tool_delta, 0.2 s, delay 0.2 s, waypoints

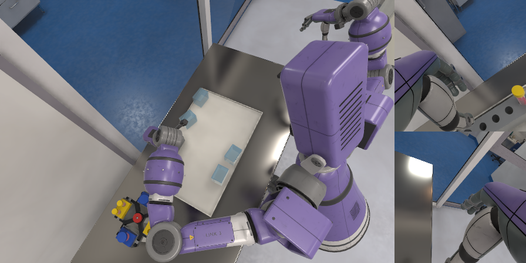R 410 746 748, 0 100 1, -56 0 83, 96, tips 15 -12 123, 21 106 124, 4 106 125, -12 107 122. L -239 834 336, 0 100 0, 85 0 -53, 37, tips 15 -21 124, 24 -73 126, 7 -73 126, -10 -40 66. Base. Camera 1030, -10 91 41, 99 11 0

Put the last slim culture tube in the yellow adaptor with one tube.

R500500501500500499500t500500500i500500500m500500500r500500500 L580498529499500501500t500500500i500499500m500500500r500500500 B500500500
